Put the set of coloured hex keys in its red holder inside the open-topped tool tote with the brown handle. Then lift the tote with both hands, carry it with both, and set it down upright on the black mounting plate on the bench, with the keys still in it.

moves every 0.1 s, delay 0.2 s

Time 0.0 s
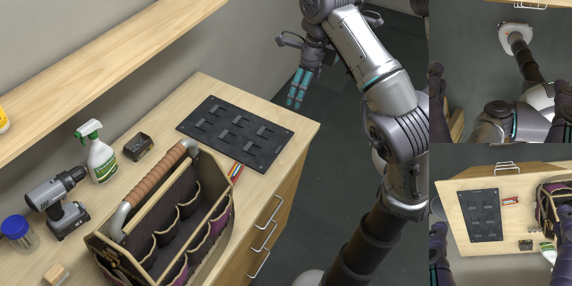C548 R574621436500600500444500417083t500450596i508549597m492549597e625597450 L543609384500600500556500583083t500550596i508451597m492451597e570595344

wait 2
L496503503500498501500
L489507507500495502500
L481512512500492504500
L474518516501489506500e487505510
L467524519501486508500e483508512
L461530522501485510500e480510515
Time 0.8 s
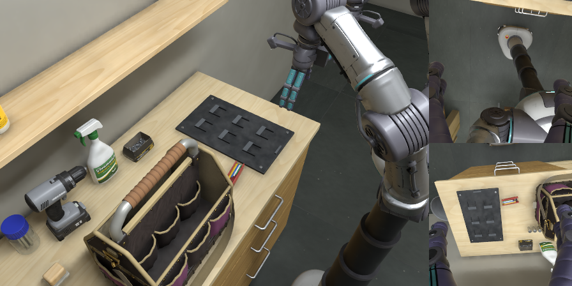C548 R574621436500600500444500417083t500450596i508549597m492549597e625597450 L537613387496600500549502587083t500550596i508451597m492451597e566596348

L456536525502484512500e479513518
L453543527503484513500e477517520
L451550528504484514500e476521522
L450556529505486516500e475525523
L453563531506488516500e475530523
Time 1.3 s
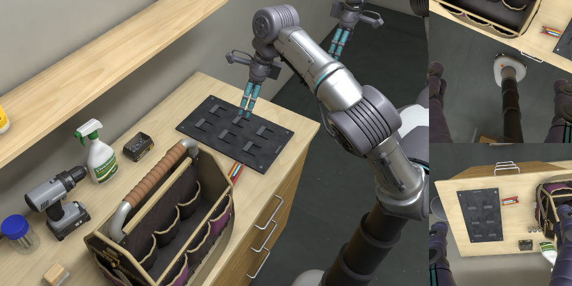C548 R574621436500600500444500417083t500450596i508549597m492549597e625597450 L514632400476597499521506598083t500550596i508451597m492451597e555604358

L458570532509491515500e475535523
L466576534512495514500e476540522
L476582535514499511500e480544520
L489587536516503507500e484548519
L505591535518507502500e487552516
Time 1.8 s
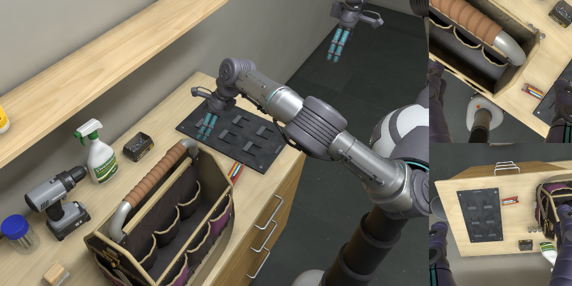C548 R574621436500600500444500417083t500450596i508549597m492549597e625597450 L492669417451587508504493600083t500550596i508451597m492451597e542624370

L517583535519512500500e492550513
L513547538518523507500e500531513
L509510541515534515500e504513514
L513494545510541519500i500508504e508504517
L517484547503543522500i500512506m500503502
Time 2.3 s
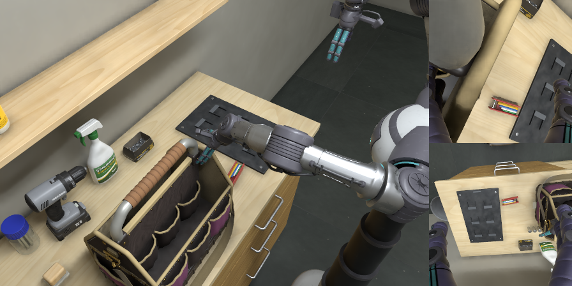C548 R574621435500600500444500417083t500450596i508549597m492549597e625597450 L494704436451574546531465589083t500550596i508442592m492448595e540643377

L524480543496544523500m500506503
L530480536492543522500i500515507m500511505e514493520
L532486527488540520500i500518508m500512505e514494518
L529493517484536518500i500511504m500512505e514494518
L523497510482531517500i500500499m500516507e513494515
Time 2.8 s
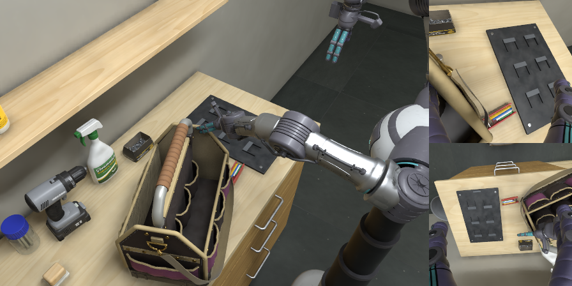C548 R574621436500600500444500417083t500450596i508549597m492549597e625597450 L506697456476563574592490539083t500550596i508449596m492442593e546641388

L516499502482526515500i500496498m500503501e511495512
L512501497482522513500i500495499m500497499e510498510
R501499499 L509500495483517512500e509497509
L505499494485513510500
L502499495488509508500m500498499
